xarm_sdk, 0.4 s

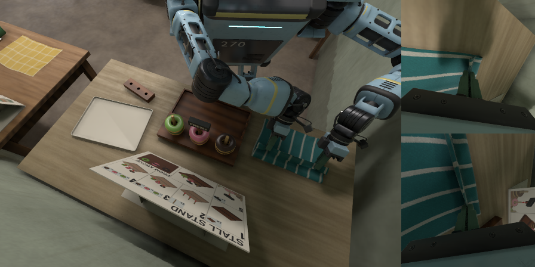R 464 110 836, 52 -20 -83, 77 -31 55, 2. L 535 287 835, 52 -21 -83, 77 -31 56, 2. Base. Camera 730 -159 1509, -42 -1 -91, -4 100 0
right.set_servo_cartesian([463.9, 109.6, 835.8, 146.3, -0.3, 68.2])
right.set_gripper_position(19)
left.set_servo_cartesian([534.8, 286.9, 834.9, 146.2, 0.0, 68.0])
left.set_gripper_position(18)
base.move(0.0, 0.0, 0.0)

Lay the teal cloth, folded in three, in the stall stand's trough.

right.set_servo_cartesian([460.3, 110.8, 831.6, 145.0, -0.2, 68.2])
right.set_gripper_position(24)
left.set_servo_cartesian([532.7, 289.3, 830.7, 144.8, -0.3, 68.0])
left.set_gripper_position(24)
base.move(-0.1, 0.0, 0.0)
